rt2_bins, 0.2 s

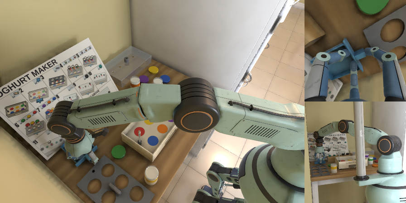R 565 369 845, 0 0 -100, -51 86 0, 33, tips 0 -23 145, 26 17 146, -19 6 143. Base. Camera 220 468 1527, 34 -53 -78, -81 -58 4

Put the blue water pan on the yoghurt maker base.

0 128 128 142 128 128 128 223 128 128 128 127 126 127 129 130 128 128 128 128
